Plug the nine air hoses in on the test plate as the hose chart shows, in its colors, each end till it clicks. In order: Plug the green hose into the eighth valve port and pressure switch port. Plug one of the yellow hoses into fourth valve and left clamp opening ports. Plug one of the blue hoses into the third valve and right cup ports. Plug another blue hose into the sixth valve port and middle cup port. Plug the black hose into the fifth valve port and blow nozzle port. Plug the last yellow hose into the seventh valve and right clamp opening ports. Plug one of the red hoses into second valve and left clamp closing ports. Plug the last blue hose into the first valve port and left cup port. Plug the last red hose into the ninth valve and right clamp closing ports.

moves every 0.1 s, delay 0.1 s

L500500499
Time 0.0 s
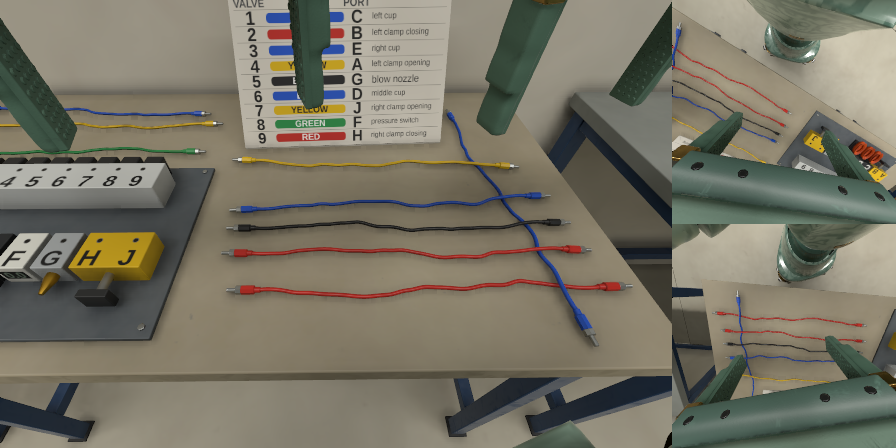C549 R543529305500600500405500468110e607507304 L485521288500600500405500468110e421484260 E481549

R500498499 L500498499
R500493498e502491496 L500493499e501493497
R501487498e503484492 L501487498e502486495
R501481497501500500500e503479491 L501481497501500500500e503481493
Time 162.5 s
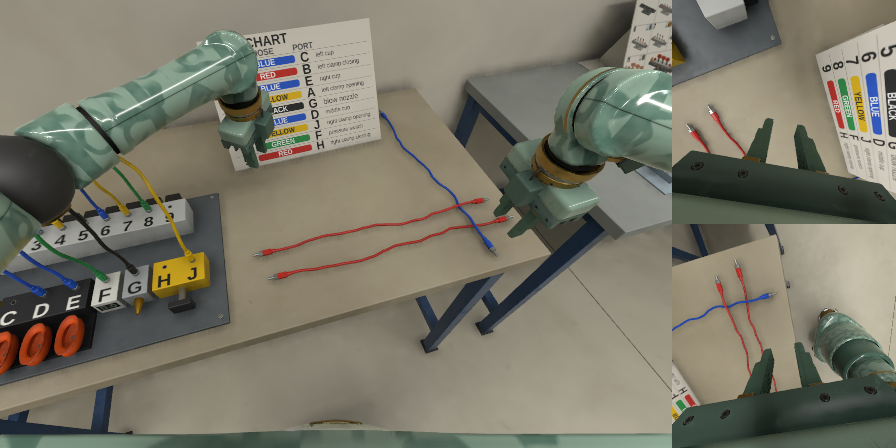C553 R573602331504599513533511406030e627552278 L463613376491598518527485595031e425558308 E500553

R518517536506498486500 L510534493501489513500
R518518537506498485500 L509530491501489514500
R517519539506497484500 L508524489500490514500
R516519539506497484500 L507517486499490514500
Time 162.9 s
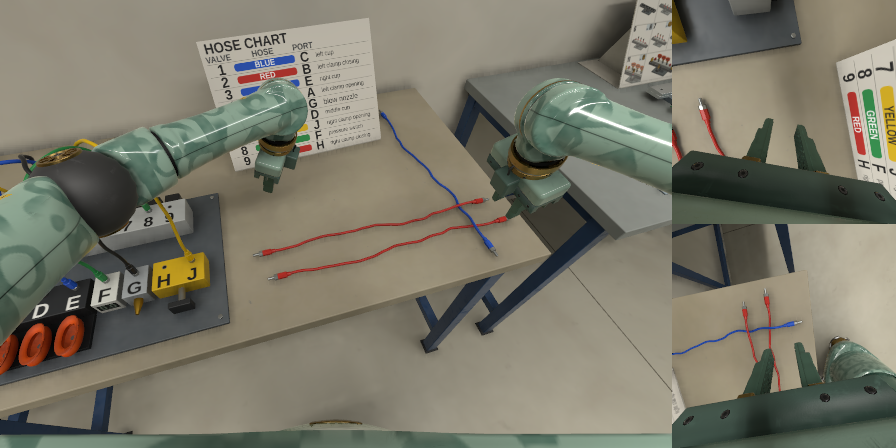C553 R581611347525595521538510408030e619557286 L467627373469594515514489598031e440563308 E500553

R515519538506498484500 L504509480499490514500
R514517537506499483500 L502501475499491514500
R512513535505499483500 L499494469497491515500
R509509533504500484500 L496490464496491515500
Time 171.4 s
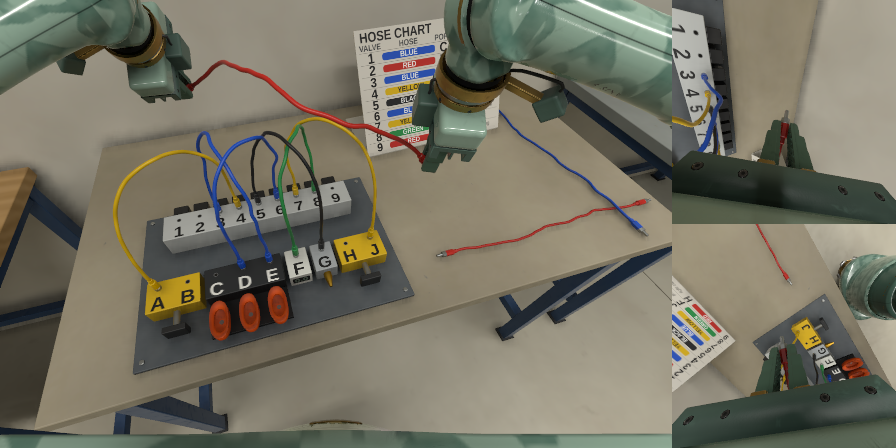C553 R536578338499597523488522403011e603541302 L439572377495581559487441580011e393544295 E500553

B493542500
B494538500
B495535500
B495531500
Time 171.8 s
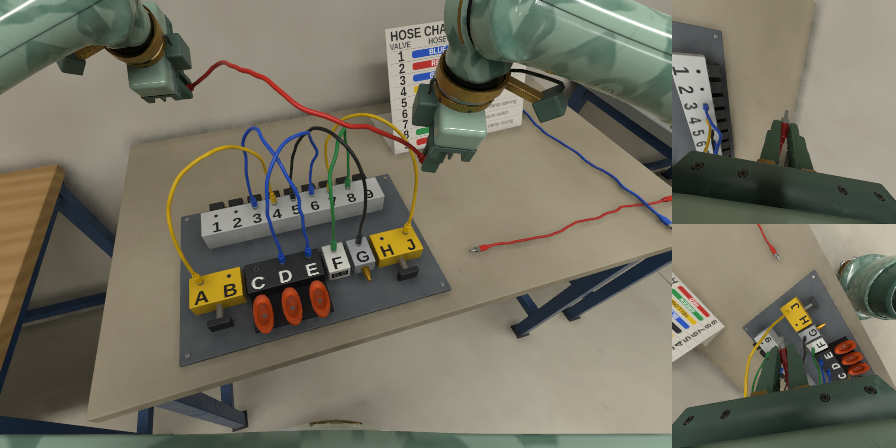C553 R536578338499597523488522403011e603541302 L439572377495581559487441580011e393544295 E500553

B496526500
B497521500
B497516500
B498511500
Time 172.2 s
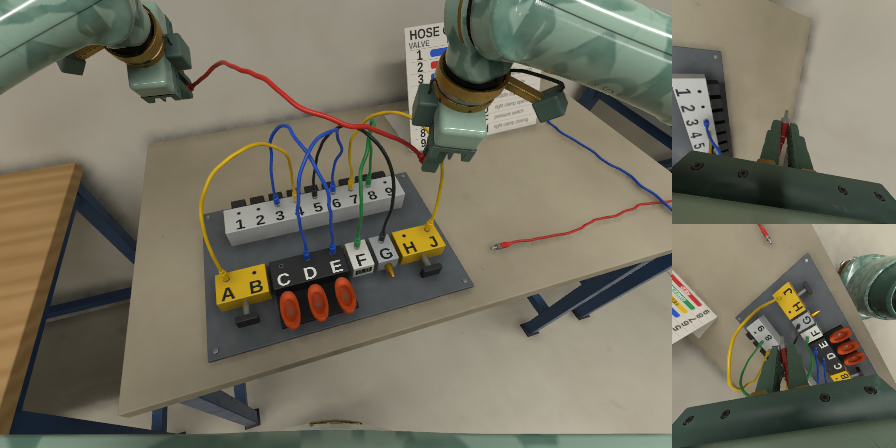C553 R536578338499597523488522403011e604541302 L439572377495581559487441580011e393544294 E500553

B499506500
hold
hold
hold
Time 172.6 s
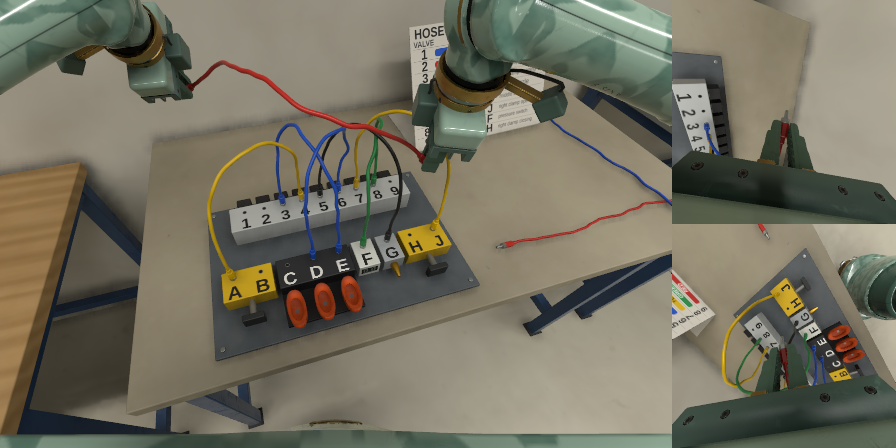C553 R536578338499597523488522403011e603541302 L439572377495581559487441580011e393544294 E500553

hold
hold
R485498494501503502500 L501503496498504497500
R470496488503507504500 L503506493497508494500
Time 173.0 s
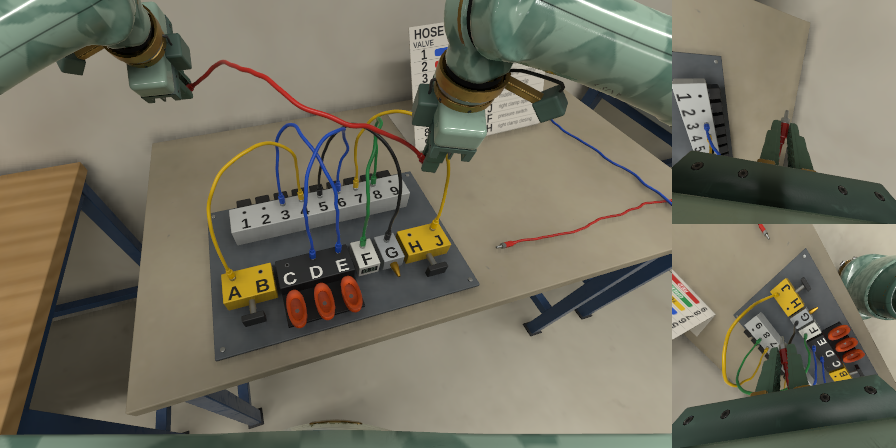C553 R531578336498597524484523404011e601541303 L439573376500582557489443581011e392545294 E500553

R459495483504509505500 L503508491496510492500
R453496481504510507500 L503510489494511491500
R453499482505511508500e467496513 L504511489494511490500
R453501481505511508500e466499512 L504512489494511490500
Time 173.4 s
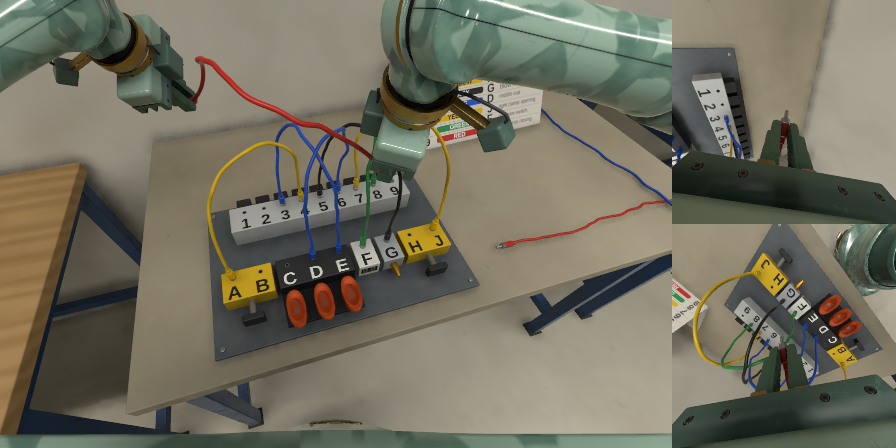C553 R515577330494595530469527409011e590537308 L441577372517585550494450586011e388548290 E500553

R452504480505511509500 L504512489494511490500
R453506480505511510500 L503513488493510490500
R453510480504510511500 L503515487493510490500
R455514480504510511500e463511505 L505516487492509490500
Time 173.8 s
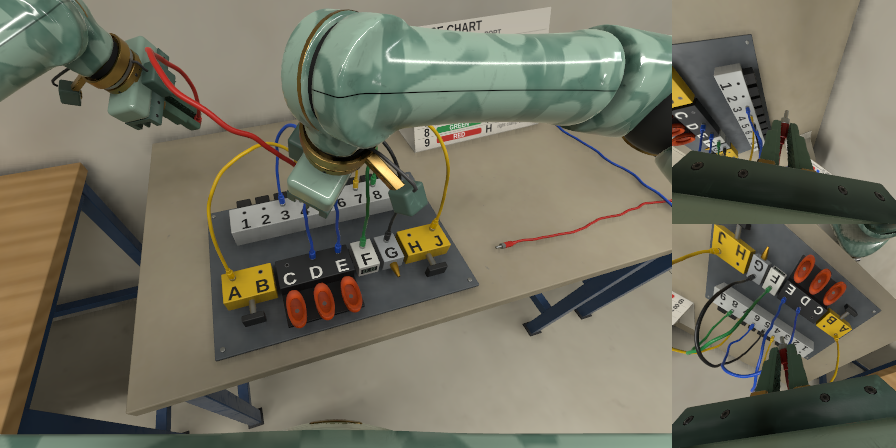C553 R494580322487591539450528418011e573537312 L442584368537585538502459591011e386552286 E500553

R457521483504509512500e465522502 L507519487491508490500
R460527487504508514500e470531498 L510522488489508489500
R466531493504507516500 L514523490488508489500
R473534499503505516500 L518524491487507490500
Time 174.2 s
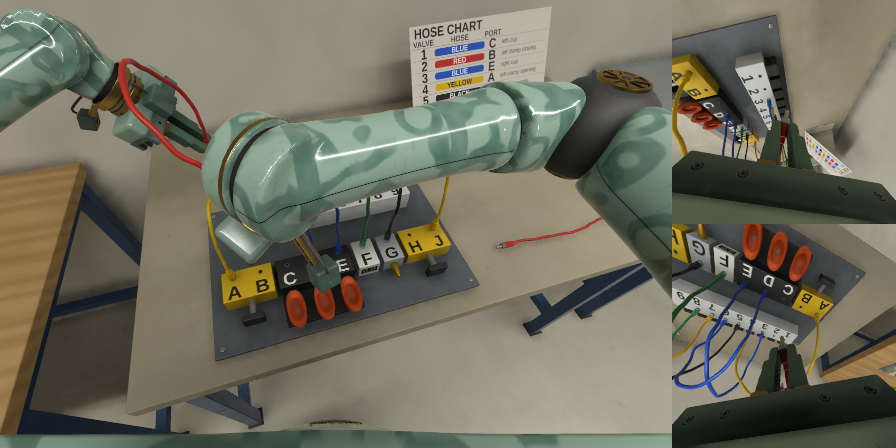C553 R476591316475585546435521427011e560549312 L447593363555582518508473596011e388557287 E500553

R479537505503502516500 L521526494487507491500
R483538509503501516500 L524527496487507492500
R488541513502500515500 L525531498488507492500
R492542515501498513500 L523533499489506493500
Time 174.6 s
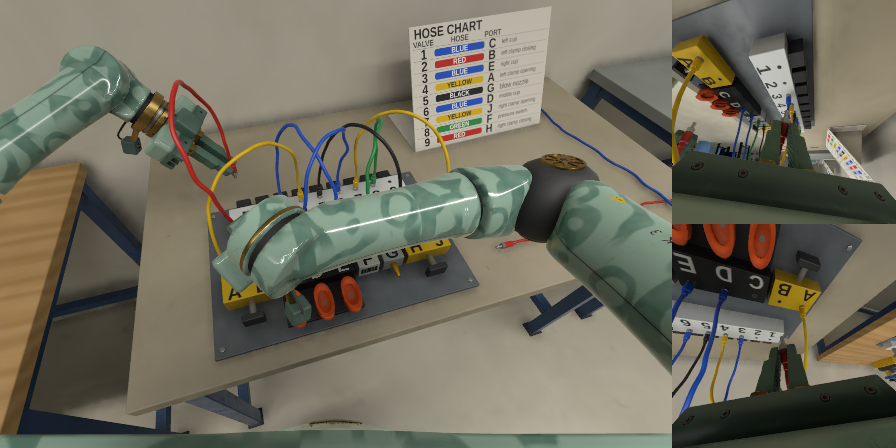C553 R468607320458576550430507429011e562568307 L457605361566575496516491598011e399563294 E500553

R496541513501498510500 L518533500492504495500
R499536509501499506500e510520490 L512530500495503497500
R501531505501499503500e505513493 L506526499
R501525502 L503523499499500500500
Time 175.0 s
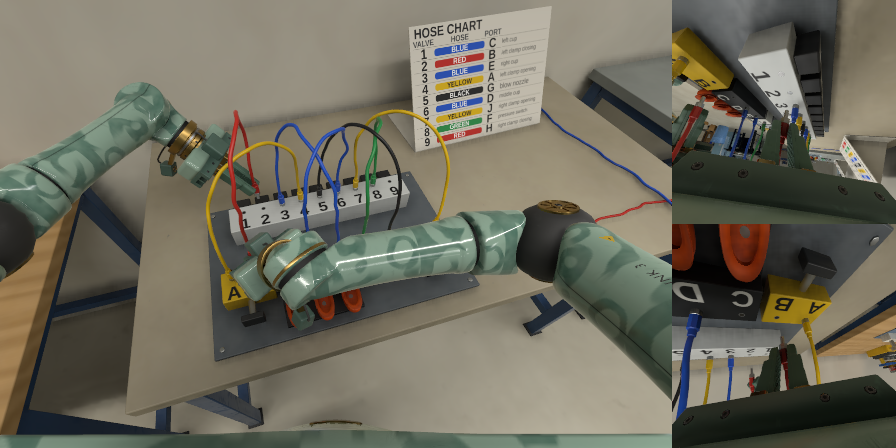C553 R466624324449570549431500428011e566577302 L462620360570570486521499598011e410569298 E500553

R501513501 L501513499
R501505500500500500500 L500504500500500500500
hold
hold
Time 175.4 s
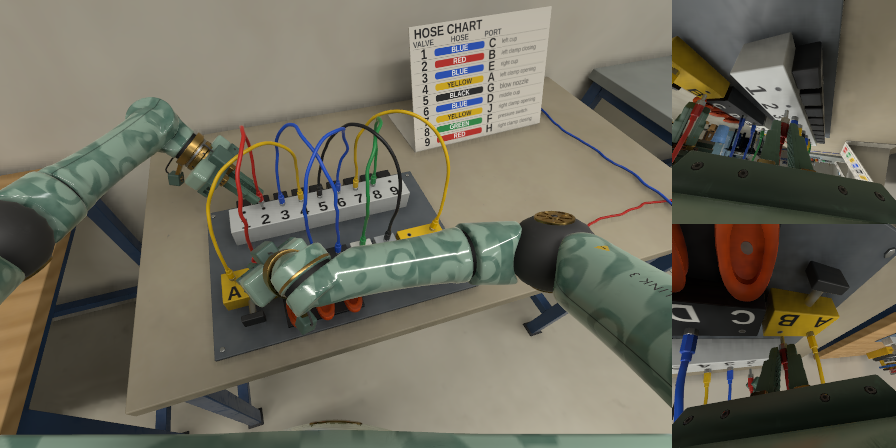C553 R466626324449570549431500428011e566579301 L463623361570570486521500598011e412570299 E500553

hold
L500499499
R501501499 L501500499
R502504499 L501504500
R502506499 L501506500
R501506500 L501506500
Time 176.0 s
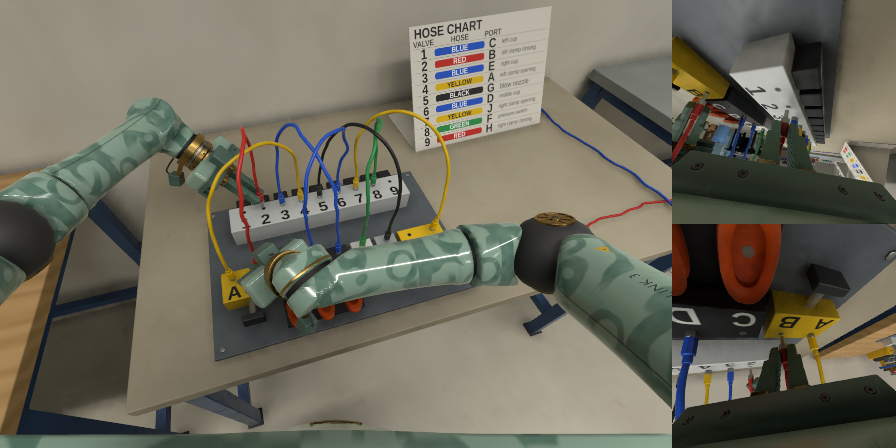C553 R466628324449570549431500428011e567580300 L463624361570570485521500598011e413571299 E500553

R500506500 L500506500
R500507500 L500507499
R500507500 L500507499
R500505500 L500507499
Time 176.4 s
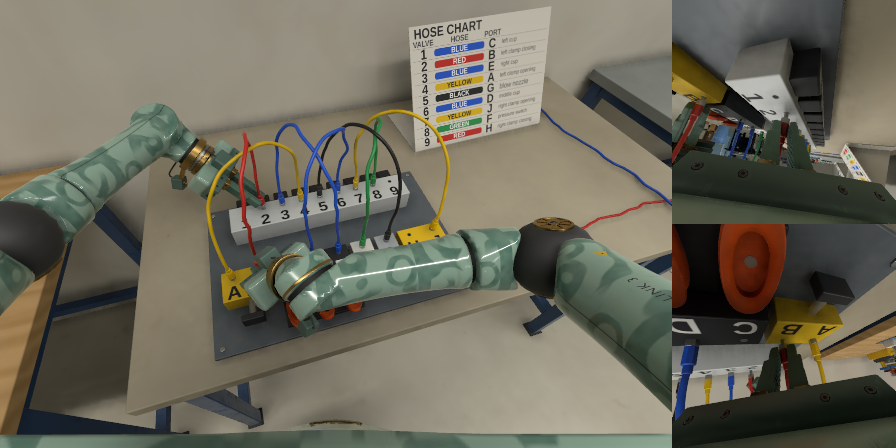C553 R466630324449570550431500428011e567581300 L463626361570570486520499598011e414572299 E500553

R500506500 L500506499
R500507500 L500506499
R500507500 L500507499
R500507500 L500508499
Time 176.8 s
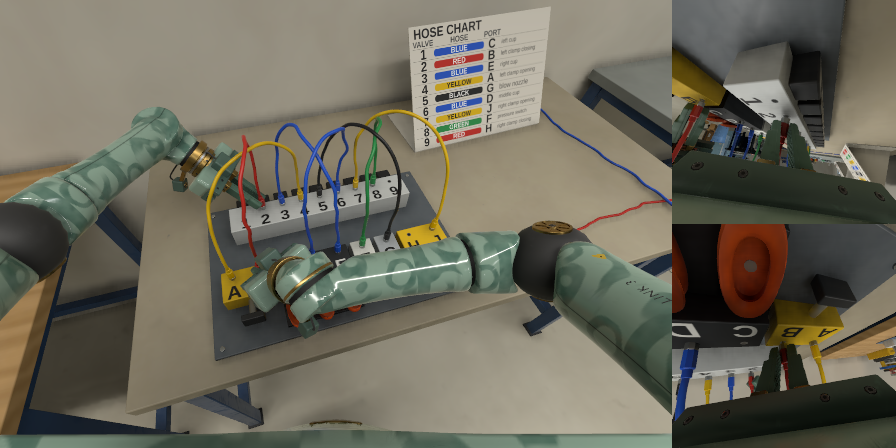C553 R466630324448569550431501428011e567582300 L463627361571569486520499598011e415572299 E500553

R500508500 L500508499
L500506499
R501507500 L500507499
R501507500
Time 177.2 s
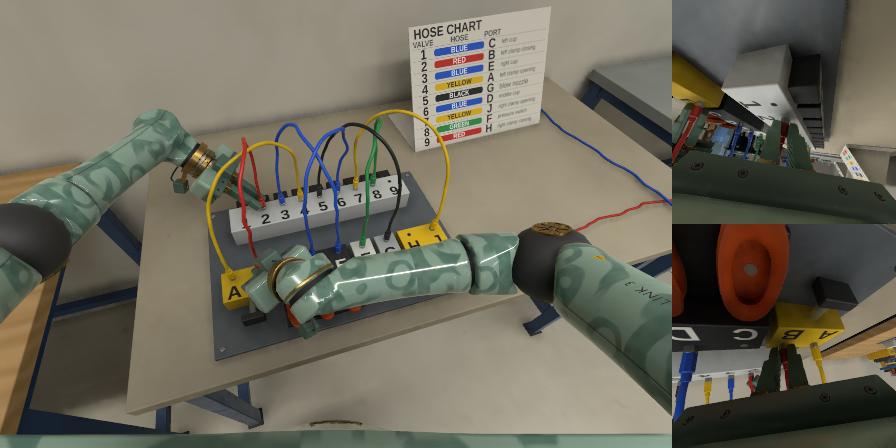C553 R466631324448569550431501428011e567582299 L463628361571569486520499598011e415572300 E500553

R500508500 L500508499
L500509499
R500509500
hold
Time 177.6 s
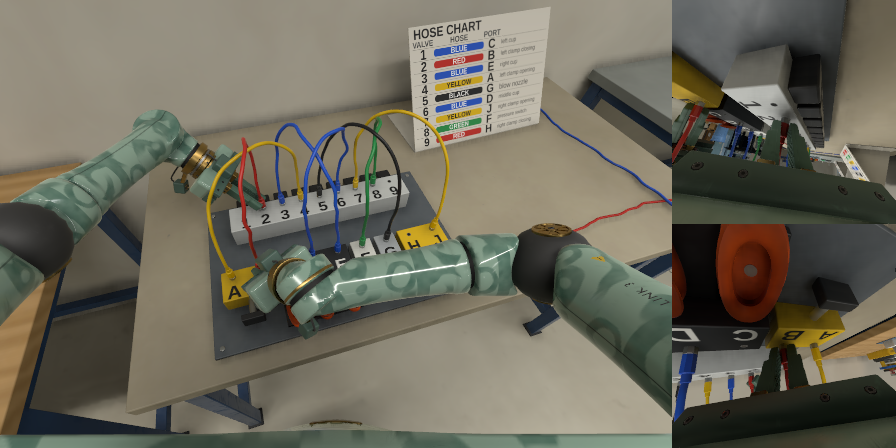C553 R466631325448569551431501428011e567582300 L463628362571569486520499598011e416572300 E500553

hold
R501505500 L500506499
R501502500 L500503499
R501500500 L500501499
R501499500 L500500499
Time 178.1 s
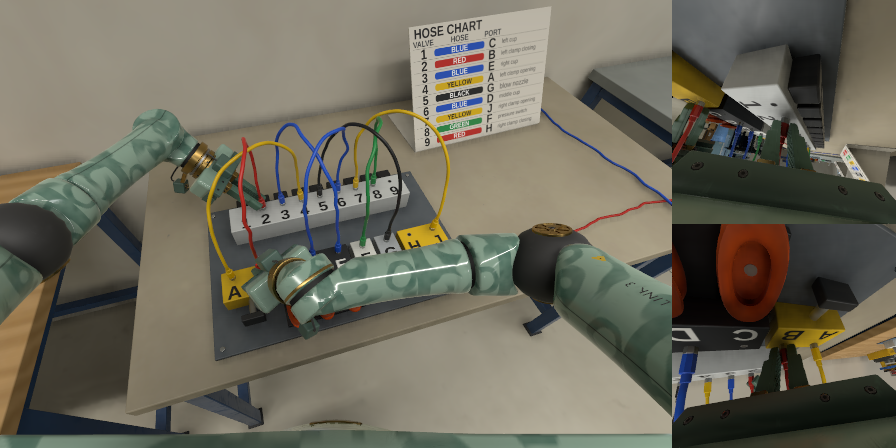C553 R467631324448570549431500428011e567582299 L463628361571569486521499598011e415572299 E500553

L500499499
hold
hold
R501499500501500500514 L500499499500501500514
